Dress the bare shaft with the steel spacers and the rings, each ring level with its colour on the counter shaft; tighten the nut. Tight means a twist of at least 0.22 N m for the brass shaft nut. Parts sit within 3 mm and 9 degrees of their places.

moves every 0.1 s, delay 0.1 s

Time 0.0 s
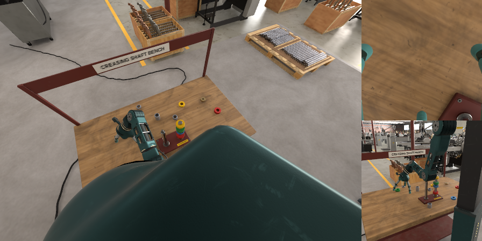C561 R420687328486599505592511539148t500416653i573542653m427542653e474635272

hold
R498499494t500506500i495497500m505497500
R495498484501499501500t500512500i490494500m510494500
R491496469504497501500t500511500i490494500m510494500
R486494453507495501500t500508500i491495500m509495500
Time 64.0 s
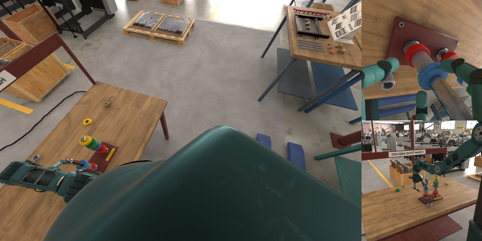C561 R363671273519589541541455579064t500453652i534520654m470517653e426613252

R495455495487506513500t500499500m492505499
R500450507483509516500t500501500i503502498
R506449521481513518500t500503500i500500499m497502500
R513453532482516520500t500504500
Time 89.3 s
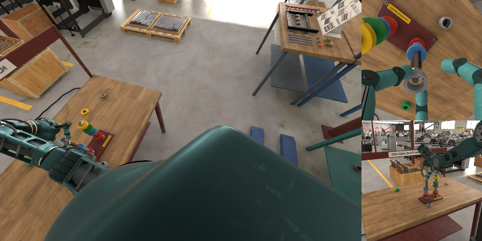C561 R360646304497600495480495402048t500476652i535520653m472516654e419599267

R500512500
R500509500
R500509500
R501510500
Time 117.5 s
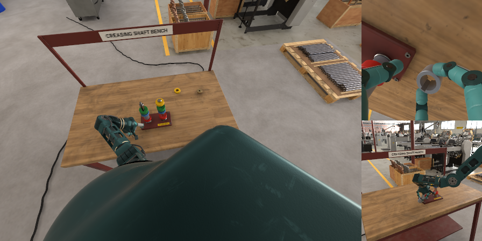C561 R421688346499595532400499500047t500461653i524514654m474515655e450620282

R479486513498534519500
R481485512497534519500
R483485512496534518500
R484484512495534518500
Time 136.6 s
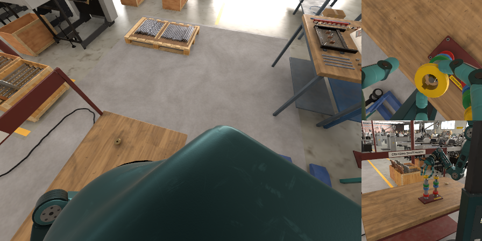C561 R411645203497591460512541591062t500454653i532518654m469518654e467639242

R500510500
R500509499
R500508500
R500507500
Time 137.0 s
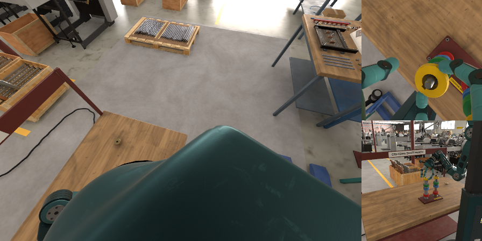C561 R411649203497591459512541591062t500454653i532518654m469518654e470640242

R500504500
hold
hold
R500497501i496498499m503498499
R500494502500501500500i499499500m501499500
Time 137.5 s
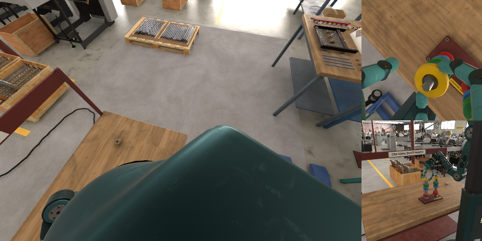C561 R411651203497591459512541591062t500454653i532518654m469518654e471640242

R499491505501503499500t500499500i501500500m501500500
R497488509503507499500t500498500m500500499
R489486519505512500500t500497500i501501500m499500500
R481486529508517502500t500497500i502501500m498501500
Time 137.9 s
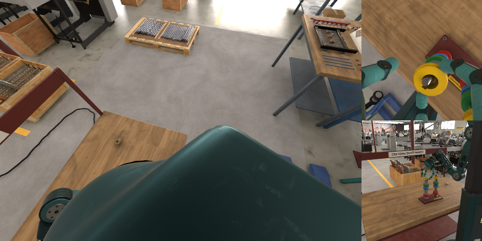C561 R410647206496592461517539591065t500453653i533519654m467519654e469640243

R475487539510519505500t500496500i505503500m495503500
R472489547511519507500t500499500i506504499m493504499
R472493552511519508500t500502500m495503499
R474497554510518509500t500504500i502501499
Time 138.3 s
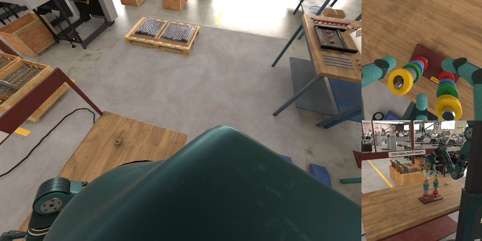C561 R400642222481595477539529587074t500450653i537521654m463521654e464638245

R478502555508517508500t500504500
R481507557507517507500t500503500
R484512557506516505500
R487516557504515504500m501500500
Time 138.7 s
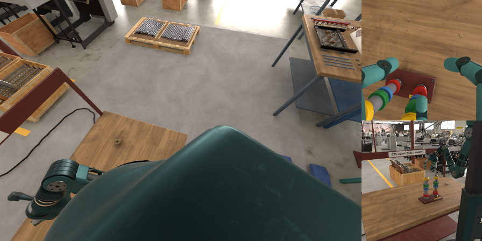C561 R389642246467594495558525578074t500454653i539522653m460523653e464638249

R491521557502514502500
R495525556501513501500
R499528555500513499500
R502531553498513497500
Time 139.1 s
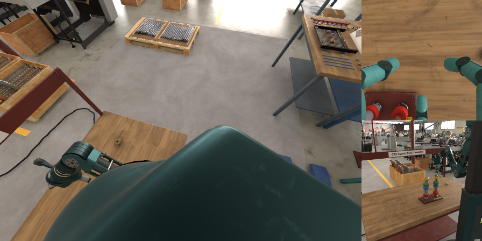C561 R385650271464593505572525565074t500455653i539522653m461523653e467638254

R503534552497512495500
R505535551496512493500
R506537549495512492500
R507538548495512492500
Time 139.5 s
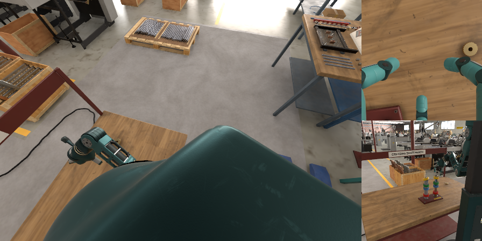C561 R386664294472596506585521549073t500455653i539522653m461523653e466637261

R508538545495511491500
R508538541495511490500
R508537536495511490500
R507534531496511491500
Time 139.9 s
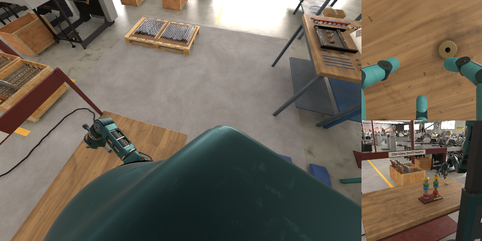C561 R390681313486599501594513532073t500455653i539522653m461523653e460632271

R505531525498511493500
R504528518500510494500
R503522511501508496500
R501516505502506498500
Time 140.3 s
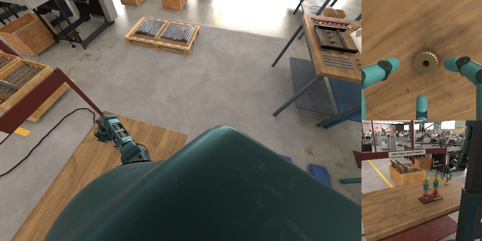C561 R393695324498600498599502516073t500455653i539522653m461523653e455625280

R500509502
R500503499501501500500
hold
hold
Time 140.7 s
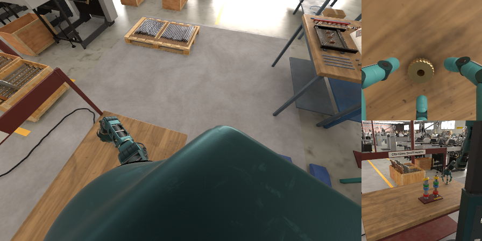C561 R393699326500600500599500511073t500455653i539522653m461523653e454624281

R499506500t500503500i498499500m502499500
R499512500t500505499i493496499m507496498
R500513500t500502500i498499500m502499500
R500510500
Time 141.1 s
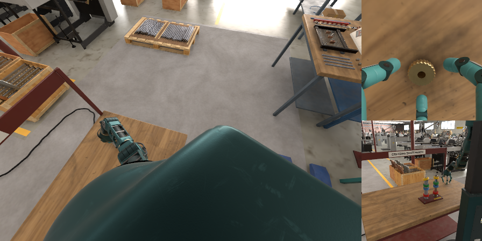C561 R393702325500600500599500511068t500457652i537521652m463521653e453623281

R500506500m498501500
hold
hold
hold
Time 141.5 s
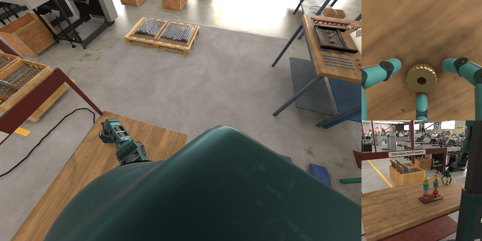C561 R393704325500600500599500511068t500457653i536521653m463521652e452622282

Rt500503500i497498500m502499500
Rt500509500i492496500m507496500
Rt500512500i489494500m510494500
Rt500513500i489494500m510494500
Rt500511500i490494500m510494500
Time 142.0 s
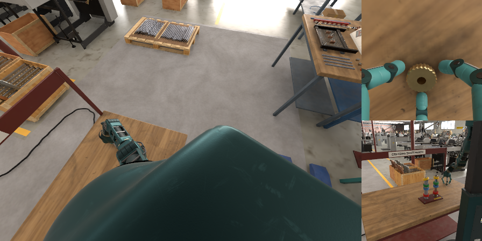C561 R393705325500600500599500511053t500466653i530517653m469518652e452622282

Rt500506500i495497500m504498500
R500499500t500502499i498499499m501500500
R500496500t500510496i488493495m510494496
R499491500t500518492i478487488m521488490
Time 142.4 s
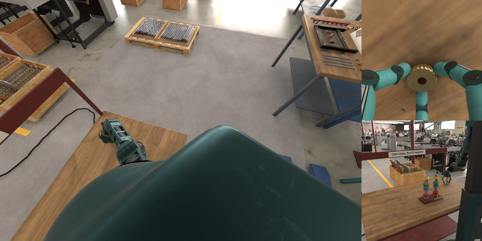C561 R393704325500600500599500511041t500472654i525514654m475515653e452622282

R496482499500497501500t500523489i471483483m528484484
R493475497500494502500
R492476496500495503500i472484484
R493483496500496502500
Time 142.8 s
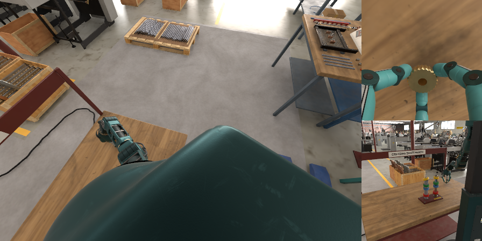C561 R391697325498600500599502515037t500475652i523514652m476514652e453624280

R496491498
hold
hold
R496491499501498502500
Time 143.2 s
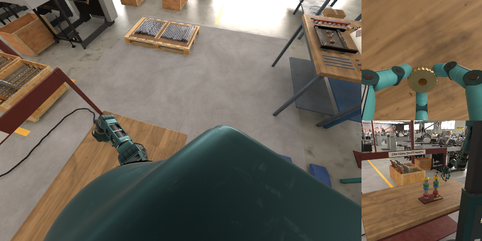C561 R389693324497600500598503519037t500475652i523514652m476514652e453624280

R492480496502496503500
R486467492504493505500
R481457490506489506500
R477449488508486507500
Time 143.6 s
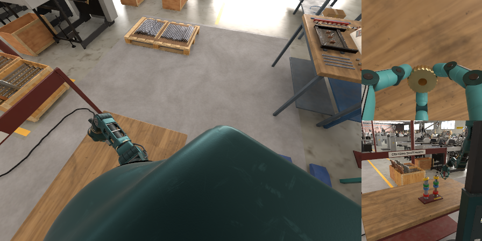C561 R386685322492600503597507525037t500475652i523514652m476514652e454626278

R475446486509484507500
R475445485508482505500
R475445485506482502500
R476449485504485500500
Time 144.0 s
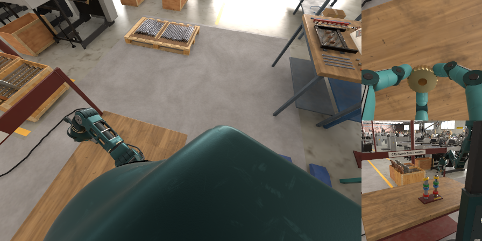C561 R375662317480597512587511548037t500475652i523514652m476514652e450625276

R478455486502489499500
R484466490500493499500i472485484m528485484
R490477494500496500500i472485484m528485484
R496489497t500521491i471485484m528485485
